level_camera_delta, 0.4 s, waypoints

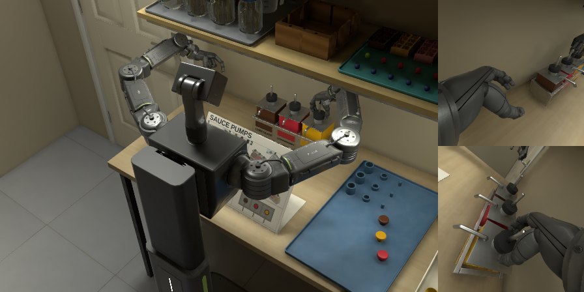R 320 1194 1521, 0 100 0, -56 0 83, 54, tips 12 6 104, 20 72 105, 5 72 105, -8 33 55, -18 33 50. L -82 1148 1778, 39 76 -51, -80 0 -60, 49, tips 13 -8 104, 20 -70 106, 5 -70 106, -8 -34 55, -18 -33 50. Base. Camera 1391, -4 66 75, 100 6 0

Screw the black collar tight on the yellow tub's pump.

R500500500500500500483t500509500i500493500m500491500r500500500l500500500 L500500500500500500499t500501500i500500500m500500500l500500500 B500500500
